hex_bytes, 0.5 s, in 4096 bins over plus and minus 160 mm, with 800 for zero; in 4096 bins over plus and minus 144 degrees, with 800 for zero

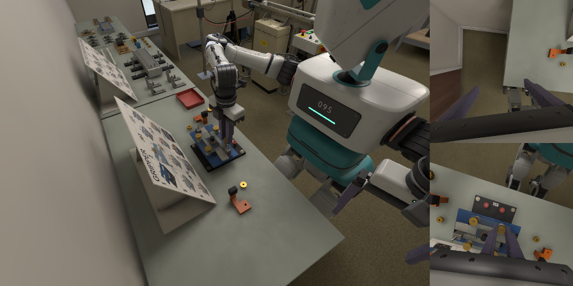R 16 554 539, 0 100 0, 63 0 -78, 21. L 303 444 153, 0 100 0, -70 0 71, 128. Base. Camera 651, -4 73 68, 100 5 0

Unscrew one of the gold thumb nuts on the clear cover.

80D8037FE801805654B76800800800800800800000800800800
